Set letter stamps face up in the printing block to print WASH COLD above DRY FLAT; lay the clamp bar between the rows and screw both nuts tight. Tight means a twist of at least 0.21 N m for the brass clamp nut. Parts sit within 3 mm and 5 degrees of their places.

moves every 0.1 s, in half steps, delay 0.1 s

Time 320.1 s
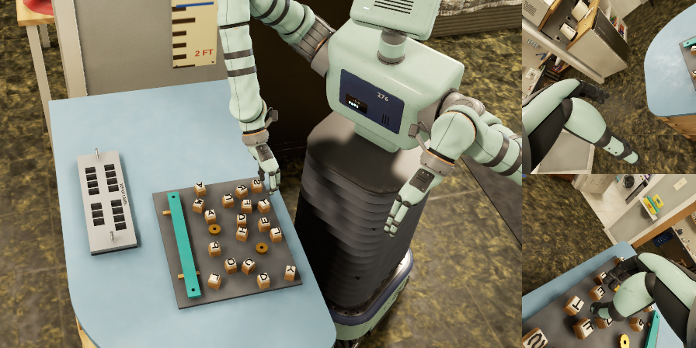C546 R527801527500600500551500414032t513518604i517562605m504562605e499699590 L590744459499600501561500579081t513510603i518411604m503410605e671733478

hold
hold
hold
hold
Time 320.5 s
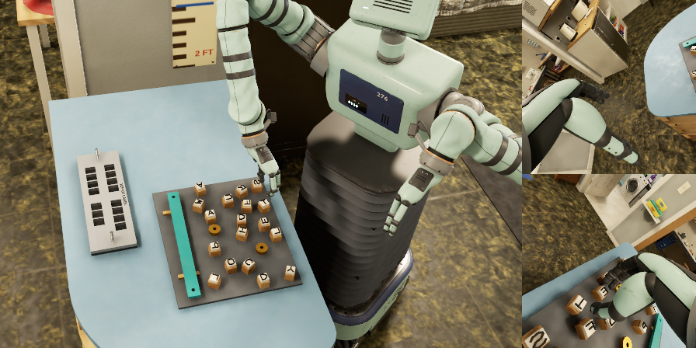C546 R527802528500600500554500416032t513518604i517562605m504562605e499700589 L590744460499600501561500579081t513510603i518411604m503410605e671733478

R499498503
R499502503
R499510504500502500500
R499522504
R499532504499502498500
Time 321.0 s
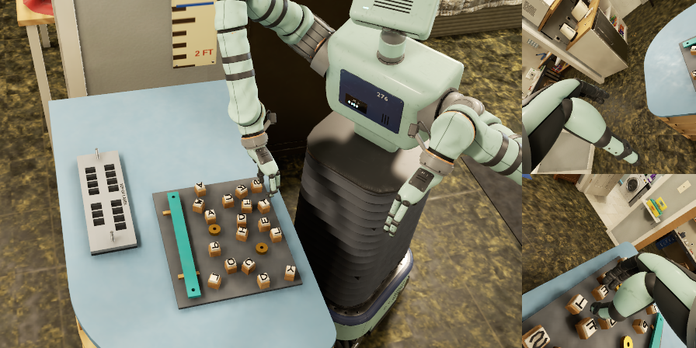C546 R527803528500600500553500415032t513518604i517562605m504562605e497702589 L590744459499600501561500579081t513510603i518411604m503410605e671733478

R499534504499504498500
R497526505
R497516505500502500500
R501506504
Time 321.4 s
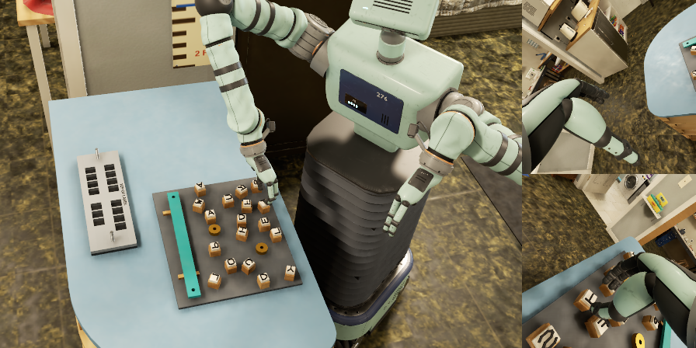C546 R527810528501600501551500414032t513518604i517562605m504562605e488713591 L590744459500600501561500579081t513510603i518411604m503410605e671733478

hold
hold
hold
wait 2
R501496504
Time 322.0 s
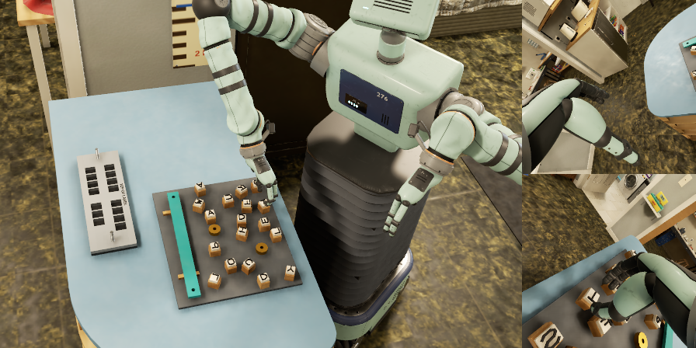C546 R526811528501600501551500414032t513518604i517562605m504562605e487715592 L590744459500600501561500579081t513510603i518411604m503410605e671733478

hold
hold
R501498504
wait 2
R503502501
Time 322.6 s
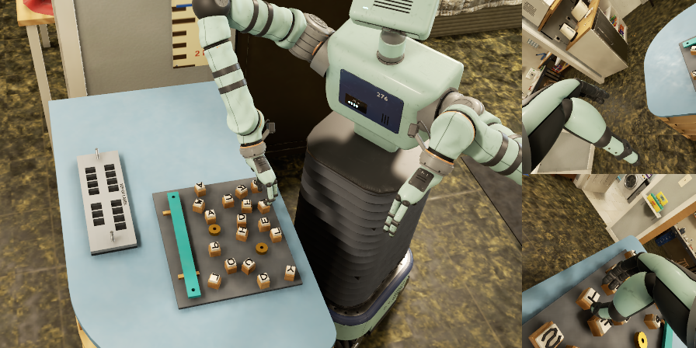C546 R526811528501600501551500414032t513518604i517562605m504562605e487715592 L590744459500600501561500579081t513510603i518411604m503410605e671733478

R503506501
R503508501498500501500
R503508501
R503508501
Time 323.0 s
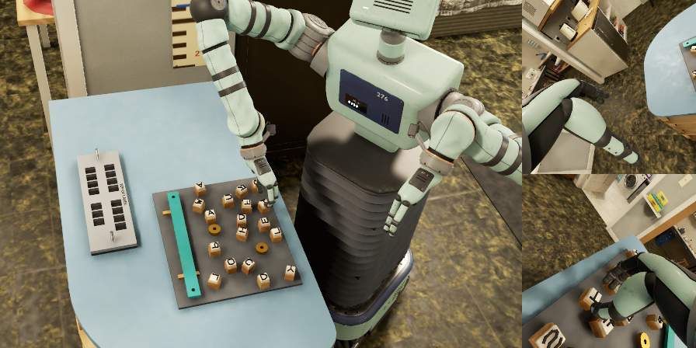C546 R527813528501600500551500414032t513518604i517562605m504562605e485717592 L590744459499600501561500579081t513510603i518411604m503410605e671733478

R501508502
R501510502
R501508502
R501508502
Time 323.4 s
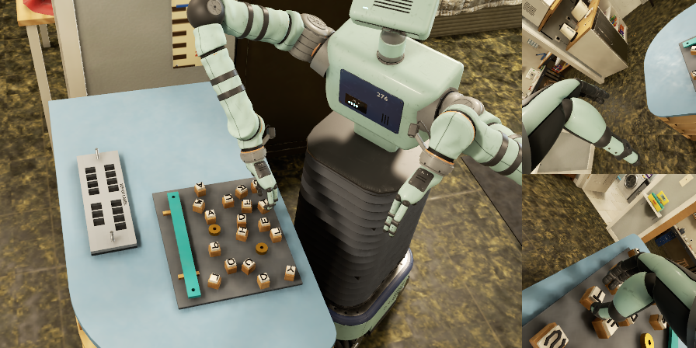C546 R527815528501600500551500414032t513518604i517562605m504562605e483721592 L590744459499600501561500579081t513510603i518411604m503410605e671733478

R501508502
R501510502
R501510502
R501508502
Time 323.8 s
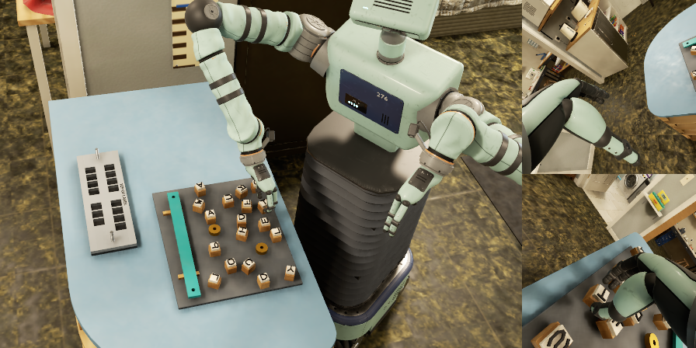C546 R527818528501600500551500414032t513518604i517562605m504562605e482724592 L590744459499600501561500579081t513510603i518411604m503410605e671733478

R501508504
R503506503
hold
hold
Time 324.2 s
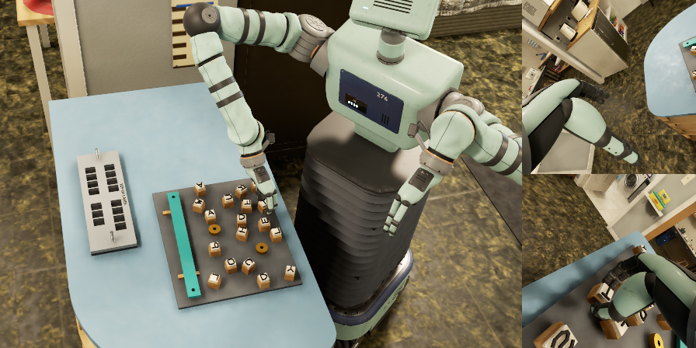C546 R527820528501600500551500414032t513518604i517562605m504562605e481727592 L590744459500600501561500579081t513510603i518411604m503410605e671733478

hold
Rt500504500i500496500m500496500
hold
Ri500496500m500496500
Rt500503500i500496500m500496500
Rt500503500i500496500m500496500
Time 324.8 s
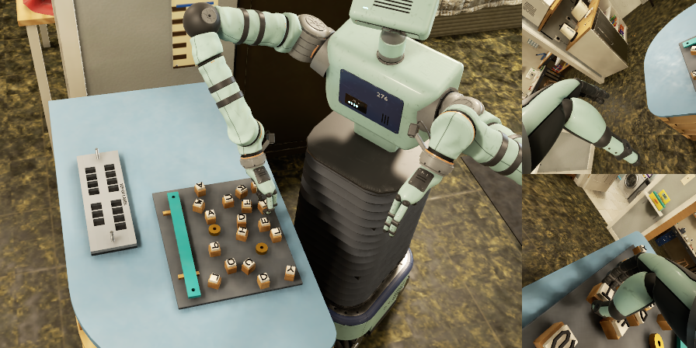C546 R527820528501600500551500414025t513521604i517558605m504558605e481727592 L590744459500600501561500579081t513510603i518411604m503410605e671733478

Rt500499500i500501500m500495500
Rt500504499i500498499m500499499
Rt501513497i500493498m500498499
Rt502521494i500488497m500496498
Ri500488497m500495498
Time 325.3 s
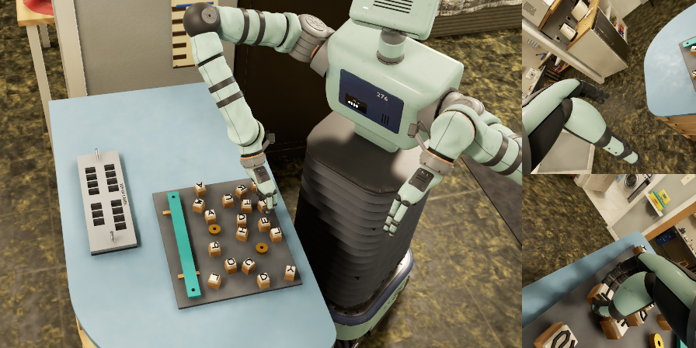C546 R527820528501600500551500414023t513521604i517556605m504557605e481727592 L590744459500600501561500579081t513510603i518411604m503410605e671733478

Rt501519494i499487496m500493498
R501488502
R499474503
R499456503i500487496
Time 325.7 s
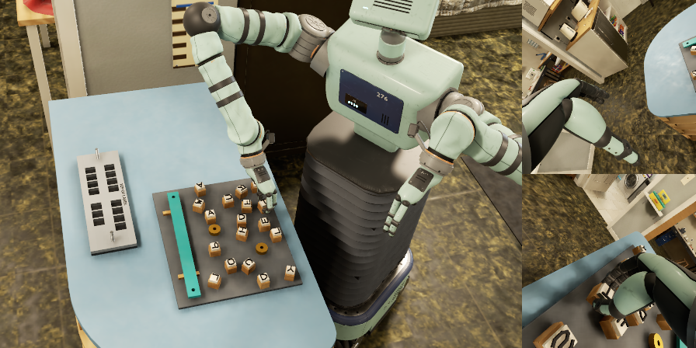C546 R527819528501600500551500414021t513523604i517556605m503556605e481726592 L590744459500600501561500579081t513510603i518411604m503410605e671733478

R498438501
R480440504500510500500
R453458511501524502500
R432478517501530502500
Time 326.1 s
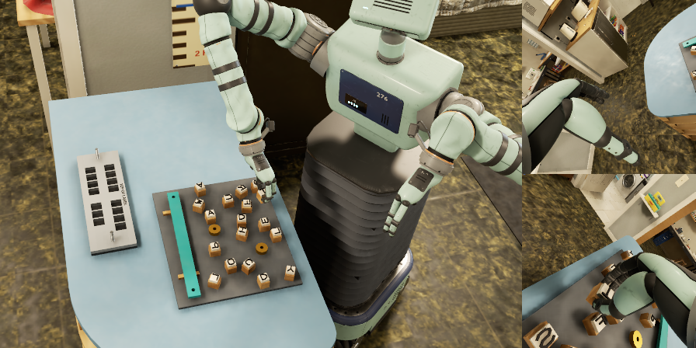C546 R524808528501600500548499412021t513523604i518556605m503556605e487712594 L590744459499600501561500579081t513510603i518411604m503410605e671733478

R422494519500534500500
R421500517500536500500
R423500516500536500500e478524549
R423498516501536502500e477530552
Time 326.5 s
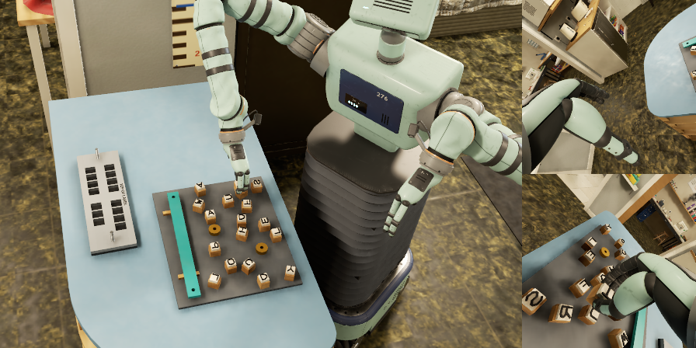C546 R508806531501600500524499403021t513523604i518556605m503556605e484712606 L590744460500600501562500579081t513510603i518411604m503410605e671733478

R425498515501536502500e477538552
R425496515500536500500e481538546
R421498515500536500500e486536540
R420496513501536502500
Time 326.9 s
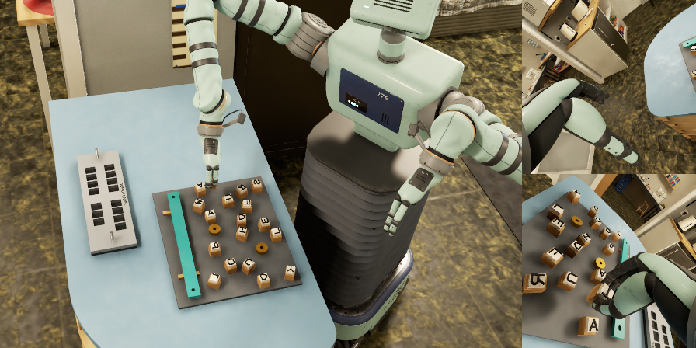C546 R491806534501600500496500400021t513523604i518556605m503556605e479720618 L590744460499600501561500579081t513510603i518411604m503410605e671733478

R421496510501536502500e491526524
R421494510499536503500
R423498514499536503500
R423498514500536500500
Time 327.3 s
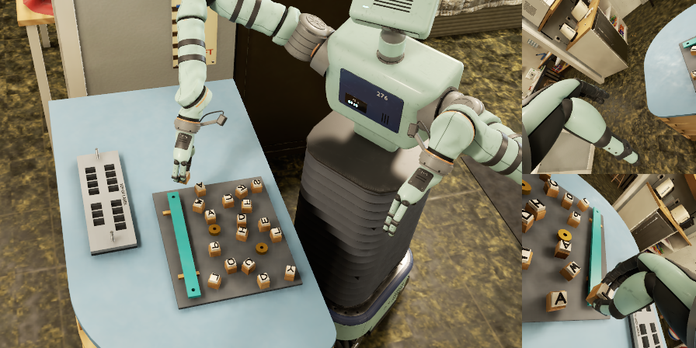C546 R472806536501600500469500405021t513523604i518556605m503556605e478725624 L590744459499600501561500579081t513510603i518411604m503410605e671733478

R420496513500536500500
R421498515501536502500
R421496515499536503500
R421494515499536503500
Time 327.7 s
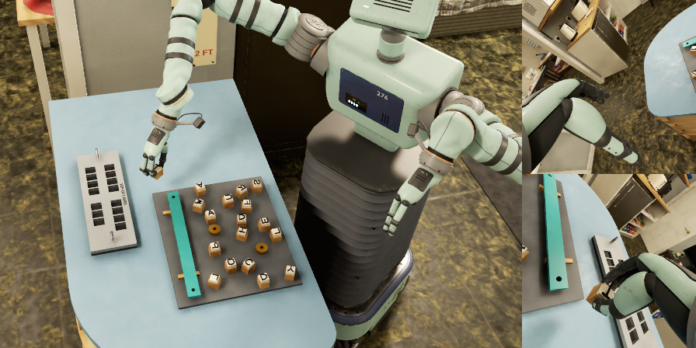C546 R454806540501600500444501417021t513523604i518556605m503556605e477727625 L590744460500600501561500579081t513510603i518411604m503410605e671733478

R421496517501536502500
R425498513501536502500
R426498513501536502500
R425496513501536502500
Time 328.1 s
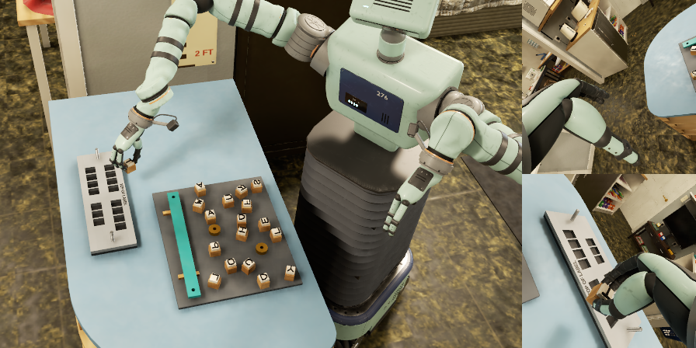C546 R436806543501600500423501436020t513523604i518556605m503556605e476728622 L590744460500600500561500579081t513510603i518411604m503410605e671733478

R422496512499536503500
R426498511499534503500
R432502509501530502500e497516451
R451510505501522502500
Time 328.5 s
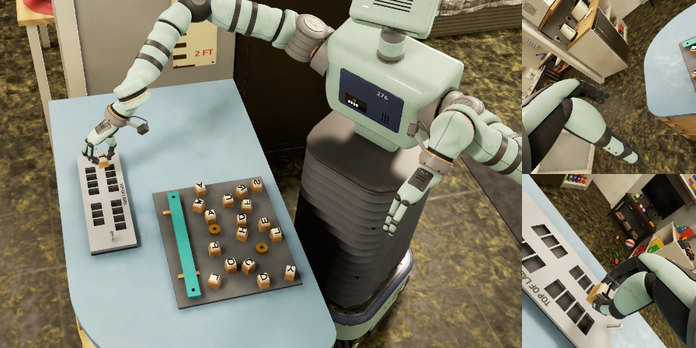C546 R419806546501600499408501460020t513523604i518556605m503556605e475731615 L590744460500600500561500579081t513510603i518411604m503410605e671733478

R475520502499512503500
R494516502
R503506501501500502500
R503498501501500502500
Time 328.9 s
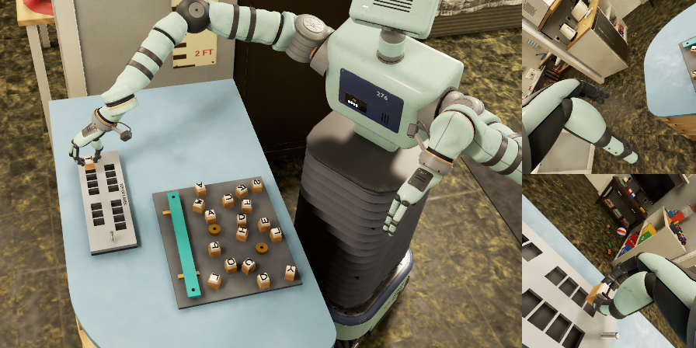C546 R411810547501600499405500470020t513523604i518556605m503556605e475735610 L589744460500600501561500579081t513510603i518411604m503410605e671733478

hold
hold
hold
R502496499
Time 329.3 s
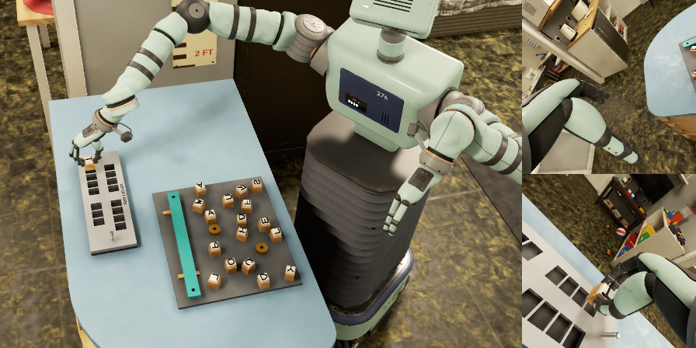C546 R411811547500600499405500470020t513523604i518556605m503556605e475735609 L590744460500600501561500579081t513510603i518411604m503410605e671733478

R504494499
hold
hold
hold
R501502504
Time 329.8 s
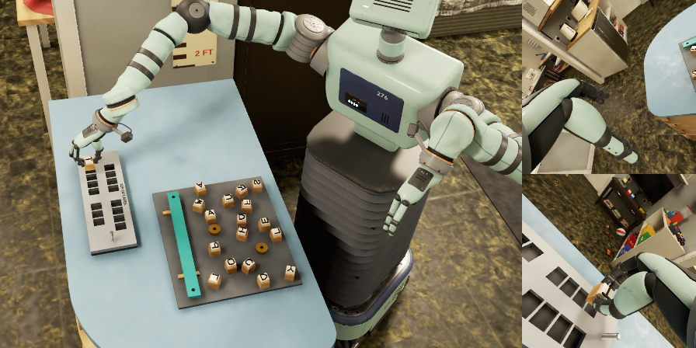C546 R411810547500600499405500470020t513523604i518556605m503556605e475735609 L590744460500600501561500579081t513510603i518411604m503410605e671733478

R500508506
R497510511
R498512513
R498516513500498500500
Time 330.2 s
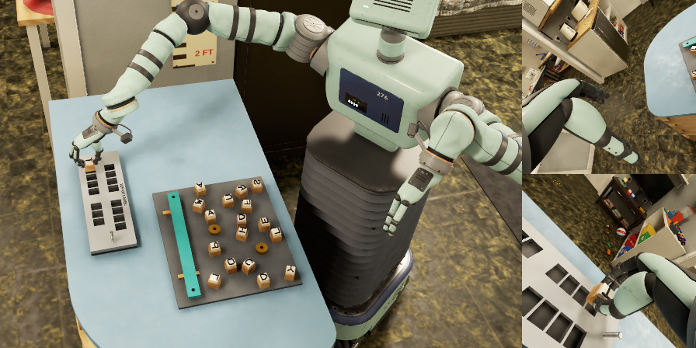C546 R411812548500600499405500470020t513523604i518556605m503556605e475736610 L590744460500600501561500579081t513510603i518411604m503410605e671733478

R496516514
R497512511
R501508508
hold
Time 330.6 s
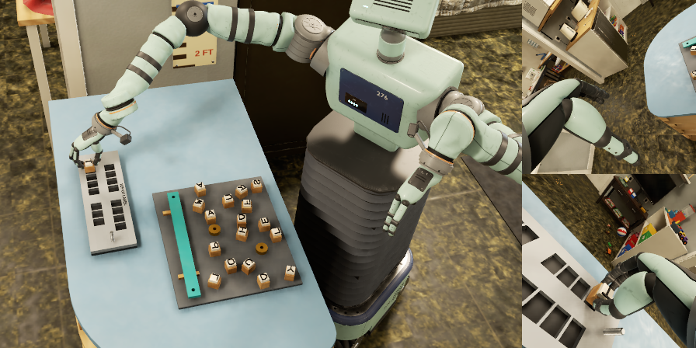C546 R410816550500600499405500469020t513523604i518556605m503556605e474738610 L590744460500600501561500579081t513510603i518411604m503410605e671733478

hold
R503496501
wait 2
R503498501
R501500502
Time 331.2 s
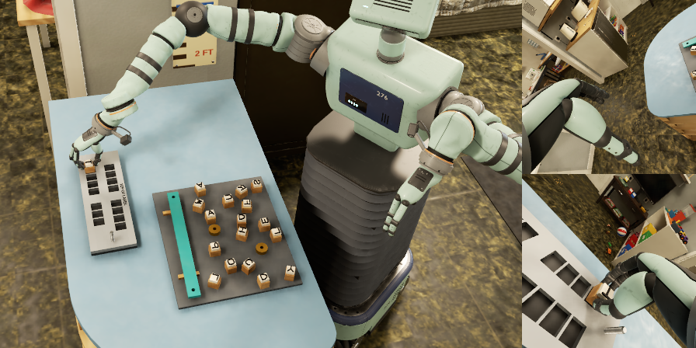C546 R410817551500600499405500469020t513523604i518556605m503556605e474738610 L590744460500600501561500579081t513510603i518411604m503410605e671733478

R501500502
R503496501t503519494m501493497
hold
hold
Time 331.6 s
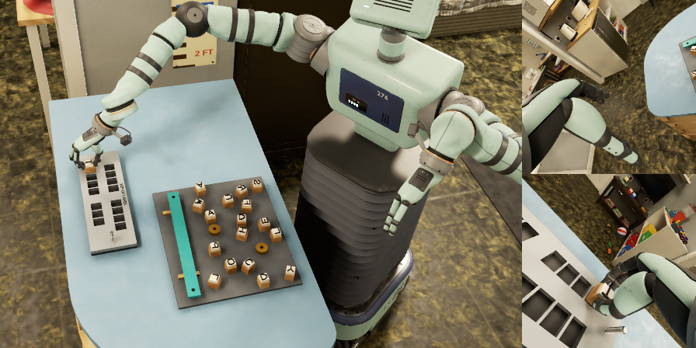C546 R410817551500600499405500469020t513523604i518556605m504556605e474738610 L590744460500600501561500579081t513510603i518411604m503410605e671733478

hold
hold
hold
hold
R501498502
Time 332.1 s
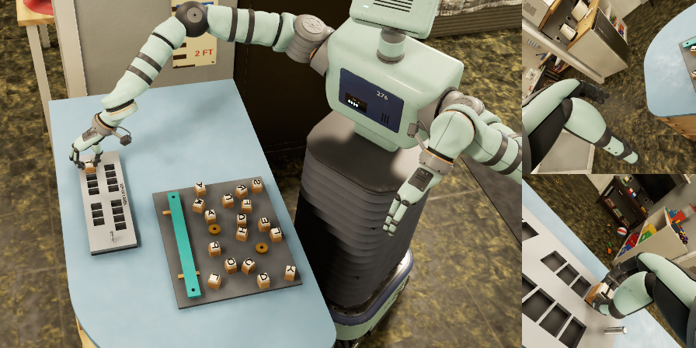C546 R410817551500600499405500469020t514523604i518555605m504556605e474738610 L590744460500600501561500579081t513510603i518411604m503410605e671733478

hold
R503500501
hold
hold
